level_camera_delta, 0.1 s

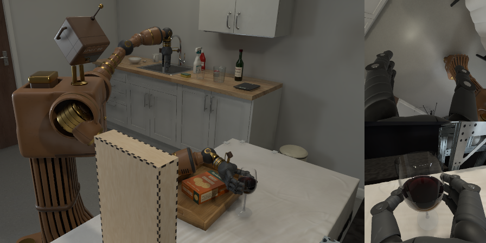R 289 713 1132, 63 18 -76, -77 0 -64, 73, tips 0 -50 145, 23 39 147, 0 41 147, -23 35 147. L -100 438 2217, 0 100 0, 9 0 -100, 126, tips 0 76 145, 23 -74 147, 0 -74 147, -23 -74 147. Camera 1618, 1 36 93, 100 -3 0

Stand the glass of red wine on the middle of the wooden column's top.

R486464487500507499486t500518499i500488499m500489499r500493500 L499500500
